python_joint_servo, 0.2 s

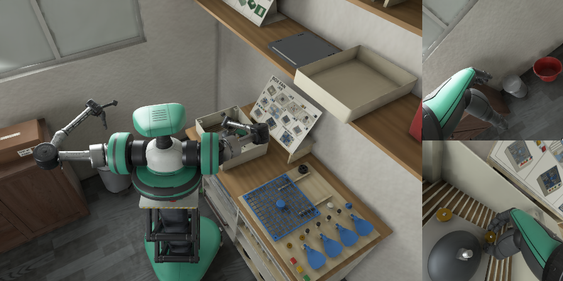R joints 82 58 -108 94 45 -78 121, 497 -385 811, 0 1 -100, 36 -93 -1, 31, tips 16 24 124, 24 70 125, 6 70 125, -10 40 62, -21 39 56. L joints 65 113 -49 136 77 -69 58, 365 405 1095, 0 0 -100, -91 -42 0, 96, tips 15 12 123, 21 -106 124, 4 -106 125, -13 -107 122, -28 -104 102. Torso joints 291. Base. Camera -839 -221 2271, 67 1 -74, 1 -100 -1
right.servo_j([1.437, 1.014, -1.893, 1.642, 0.787, -1.356, 2.116])
right.gripper.move(0.031)
right.move_thumb(0.016, 0.024, 0.124)
right.move_index(0.024, 0.070, 0.125)
right.move_middle(0.006, 0.070, 0.125)
right.move_ring(-0.010, 0.040, 0.062)
right.move_little(-0.021, 0.039, 0.056)
left.servo_j([1.132, 1.978, -0.854, 2.376, 1.341, -1.207, 1.007])
left.gripper.move(0.096)
left.move_thumb(0.015, 0.012, 0.123)
left.move_index(0.021, -0.106, 0.124)
left.move_middle(0.004, -0.106, 0.125)
left.move_ring(-0.013, -0.107, 0.122)
left.move_little(-0.028, -0.104, 0.102)
torso.move(0.291)
base.move(0.000, 0.000, 0.000)

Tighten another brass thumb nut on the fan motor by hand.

right.servo_j([1.481, 1.170, -1.969, 1.766, 0.626, -1.040, 1.775])
right.gripper.move(0.028)
right.move_thumb(0.015, 0.026, 0.124)
right.move_index(0.024, 0.068, 0.125)
right.move_middle(0.006, 0.068, 0.125)
right.move_ring(-0.010, 0.040, 0.066)
right.move_little(-0.021, 0.039, 0.059)
left.servo_j([1.134, 1.979, -0.851, 2.377, 1.343, -1.210, 1.006])
torso.move(0.290)
